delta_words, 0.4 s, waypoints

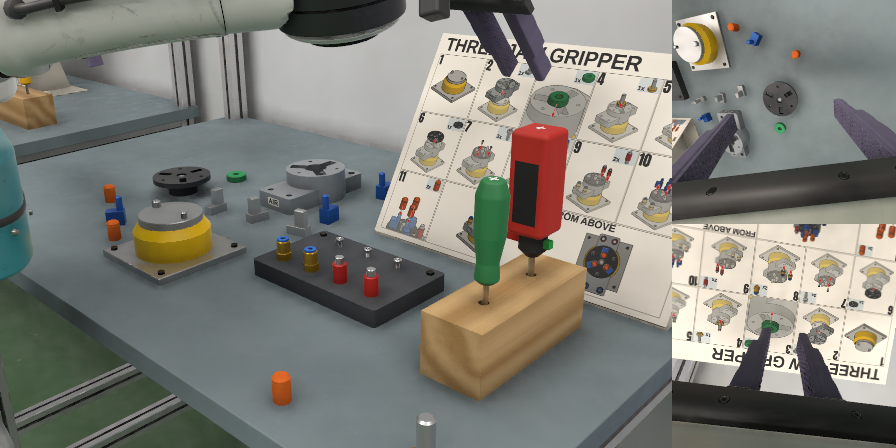R 222 163 918, 48 73 48, -71 0 71, 35. L -365 177 1238, 24 95 -19, -69 31 66, 128. Base. Camera 414, -1 37 93, 100 3 0

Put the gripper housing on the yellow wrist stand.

R right 0 L right 50 down 55 away 25 tipnear 11 ccw 6 tipright 4
